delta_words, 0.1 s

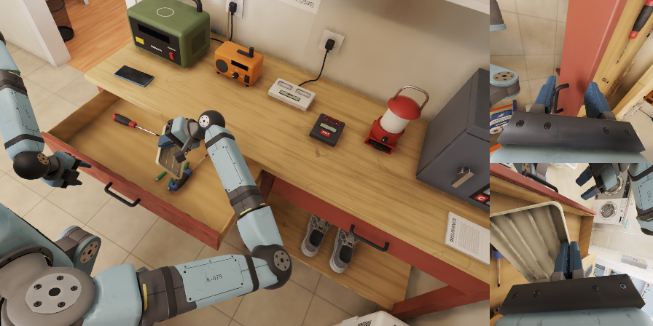R -178 709 554, -83 56 2, -56 -83 0, 2. L -449 826 503, 25 87 44, 42 -50 76, 50. Camera 948, 8 82 57, 100 -9 0

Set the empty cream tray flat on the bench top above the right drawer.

R right 48 up 2 near 8 tipaway 1 ccw 4 tipright 9 close 2 L right 0
